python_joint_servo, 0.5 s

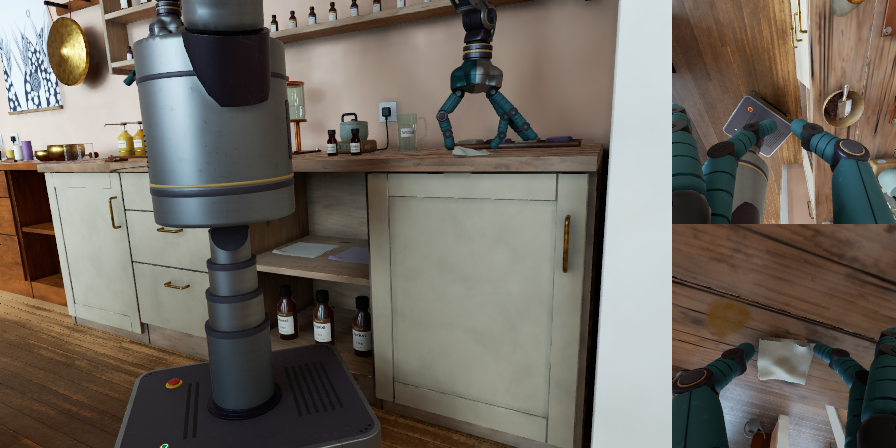R joints -28 69 -19 74 1 47 48, 749 85 942, -5 2 -100, 88 -47 -5, 103, tips 0 -67 232, 37 159 211, 0 65 235, -37 164 206. L joints -6 15 -129 133 34 44 74, -119 602 1176, 0 1 -100, 79 61 0, 22, tips 0 27 232, 37 -160 210, 0 -24 234, -37 -164 207. Torso joints 241. Camera -14 -1203 992, 24 95 -20, 97 -25 -5
right.servo_j([-0.488, 1.213, -0.326, 1.291, 0.020, 0.816, 0.831])
right.gripper.move(0.103)
right.move_thumb(0.000, -0.067, 0.232)
right.move_index(0.037, 0.159, 0.211)
right.move_middle(0.000, 0.065, 0.235)
right.move_ring(-0.037, 0.164, 0.206)
left.servo_j([-0.111, 0.268, -2.257, 2.315, 0.586, 0.766, 1.283])
left.gripper.move(0.022)
left.move_thumb(0.000, 0.027, 0.232)
left.move_index(0.037, -0.160, 0.210)
left.move_middle(0.000, -0.024, 0.234)
left.move_ring(-0.037, -0.164, 0.207)
torso.move(0.241)

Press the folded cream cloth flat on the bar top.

right.servo_j([-0.487, 1.216, -0.325, 1.296, 0.020, 0.805, 0.831])
right.gripper.move(0.104)
right.move_index(0.037, 0.165, 0.205)
right.move_ring(-0.037, 0.164, 0.207)
left.move_thumb(0.000, 0.026, 0.232)
left.move_index(0.037, -0.165, 0.205)
left.move_middle(0.000, -0.023, 0.234)
left.move_ring(-0.037, -0.163, 0.207)
